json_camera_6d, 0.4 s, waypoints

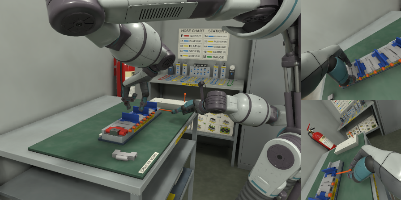R 130 59 1198, -87 31 38, 40 1 92, 0, tips 21 44 153, 24 71 155, 9 56 79. L -67 27 1009, -3 96 28, 95 12 -30, 21, tips 21 -29 153, 22 -87 154, 9 -54 93. Base. Camera 424, 2 -97 -25
{"right": {"position": [0.130, 0.059, 1.198], "rotation": [-0.277, -0.952, 0.133, 0.403, 0.010, 0.915], "gripper": 0.000, "thumb": [0.021, 0.044, 0.153], "index": [0.024, 0.071, 0.155], "middle": [0.009, 0.056, 0.079]}, "left": {"position": [-0.067, 0.027, 1.009], "rotation": [0.320, -0.255, 0.913, 0.947, 0.116, -0.299], "gripper": 0.021, "thumb": [0.021, -0.029, 0.153], "index": [0.022, -0.087, 0.154], "middle": [0.009, -0.054, 0.093]}, "base": [0.000, 0.000, 0.000]}

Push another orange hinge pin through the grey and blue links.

{"right": {"position": [0.125, 0.067, 1.199], "rotation": [-0.272, -0.953, 0.137, 0.407, 0.015, 0.914], "gripper": 0.000, "thumb": [0.024, 0.053, 0.150], "index": [0.025, 0.064, 0.152], "middle": [0.009, 0.056, 0.079]}, "left": {"position": [-0.067, 0.027, 1.011], "rotation": [0.320, -0.250, 0.914, 0.947, 0.115, -0.300], "gripper": 0.021, "thumb": [0.021, -0.029, 0.153], "index": [0.022, -0.087, 0.154], "middle": [0.009, -0.054, 0.092]}, "base": [0.000, 0.000, 0.000]}
